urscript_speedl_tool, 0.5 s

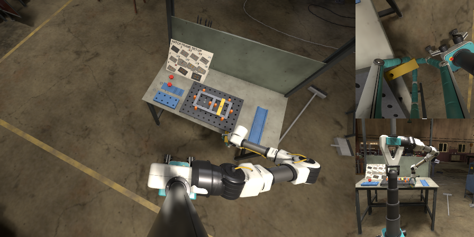R 413 1211 254, 0 100 0, -94 0 -34, 23, tips 0 -21 199, 9 6 199, -20 12 199. Base. Camera 2041, -1 93 36, 100 1 0

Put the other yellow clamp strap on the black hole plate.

speedl(in_tool([0.018, 0.000, 0.002, 0.00, 0.00, -0.08]), a=5)
rq_move(243)
set_thumb([0.000, 0.007, -0.005])
set_index([-0.008, -0.005, -0.004])
set_middle([0.008, -0.007, -0.004])
set_base([0.000, 0.000, 0.000])
